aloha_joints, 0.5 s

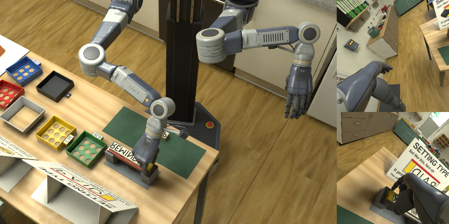R joints 9 81 -96 67 47 -79 91, 619 -48 93, 0 0 -100, 91 -42 0, 21, tips 16 23 124, 15 73 125, 7 45 62, -10 43 56, -22 42 51. L joints -14 105 74 107 -71 -102 -89, 422 399 299, 0 0 -100, -100 0 0, 96, tips 15 12 123, 21 -106 124, 4 -106 125, -13 -107 122, -28 -104 102. Torso joints 630. Base. Camera 1327 100 1408, -59 -7 -81, -13 99 1
[-0.247, 1.831, 1.299, 1.867, -1.246, -1.777, -1.557, 1.00, 0.015, 0.012, 0.123, 0.021, -0.106, 0.124, 0.004, -0.106, 0.125, -0.013, -0.107, 0.122, -0.028, -0.104, 0.102, 0.164, 1.421, -1.683, 1.172, 0.819, -1.375, 1.581, 0.22, 0.016, 0.023, 0.124, 0.015, 0.073, 0.125, 0.007, 0.045, 0.062, -0.010, 0.043, 0.056, -0.022, 0.042, 0.051, 0.630, 0.000, 0.000, 0.000]

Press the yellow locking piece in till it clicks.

[-0.246, 1.831, 1.300, 1.867, -1.245, -1.777, -1.558, 1.00, 0.015, 0.012, 0.123, 0.021, -0.106, 0.124, 0.004, -0.106, 0.125, -0.013, -0.107, 0.122, -0.028, -0.104, 0.102, 0.166, 1.447, -1.667, 1.227, 0.834, -1.427, 1.603, 0.25, 0.015, 0.020, 0.124, 0.015, 0.074, 0.125, 0.007, 0.043, 0.073, -0.010, 0.041, 0.063, -0.022, 0.041, 0.056, 0.630, 0.000, 0.000, 0.000]
